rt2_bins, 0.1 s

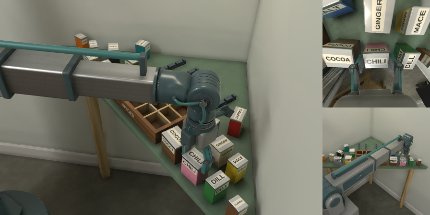R 798 -9 64, 0 0 -100, 74 -67 0, 59. Camera 782 -543 711, -11 74 -66, 99 14 0

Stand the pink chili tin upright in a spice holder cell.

0 128 128 131 128 128 128 123
